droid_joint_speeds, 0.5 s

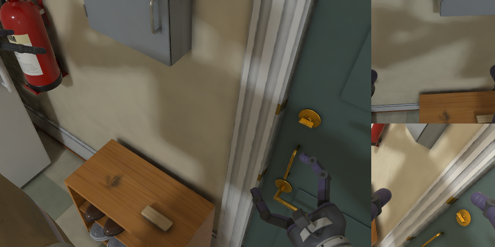R joints -4 58 25 107 -55 29 111, 419 -332 1283, 59 80 -14, 71 -42 56, 92, tips 0 -57 146, 0 52 147. L joints -19 64 42 136 -64 -28 -164, 417 439 1252, 87 -5 -50, -4 -100 3, 126, tips 0 75 146, 0 -74 147. Torso joints 704. Camera 25 -407 1836, 53 40 -75, 60 -80 0

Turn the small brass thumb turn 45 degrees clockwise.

[0.42, -0.31, -0.70, -0.20, 0.44, -0.71, -0.74, 0.54, 0.000, 0.026, 0.000, 0.000, -0.035, 0.000, 0.00, 0.00, 0.01, 0.00, 0.00, 0.00, 0.00, 0.00, 0.000, 0.000, 0.000, 0.000, 0.000, 0.000, 0.000]
